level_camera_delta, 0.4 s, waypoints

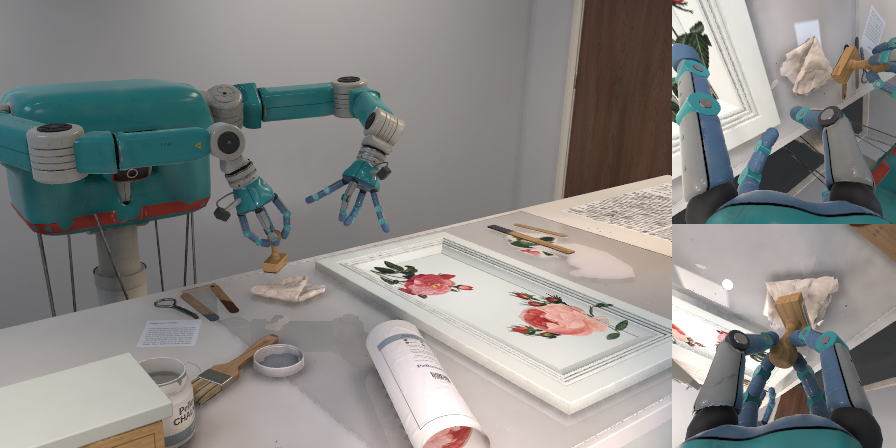R -119 442 1298, 41 91 7, -17 0 99, 20, tips 0 -16 122, 16 0 122, 0 18 122, -18 0 123. L 23 438 1416, -38 84 -39, -29 -51 -81, 22, tips 0 18 123, 93 0 112, 0 -18 123, -94 0 110. Camera 566, 0 30 95, 100 -1 0

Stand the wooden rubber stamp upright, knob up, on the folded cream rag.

R516507507500498499485t500510495i485499493m498485493r518499491 L500500500500500500501t500500499i503500496m500500500r497500497
